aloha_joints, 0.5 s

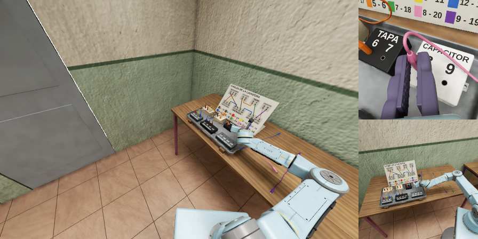R joints 67 91 82 110 39 -75 108, 678 -232 125, 86 -33 -39, -36 -93 0, 9. Torso joints 582. Base. Camera 25 190 739, 76 5 -65, 6 -100 0
[1.173, 1.586, 1.433, 1.921, 0.688, -1.310, 1.876, 0.12, 0.582, 0.000, 0.000, 0.000]

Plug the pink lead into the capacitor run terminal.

[1.173, 1.599, 1.423, 1.918, 0.670, -1.307, 1.880, 0.00, 0.582, 0.000, 0.000, 0.000]
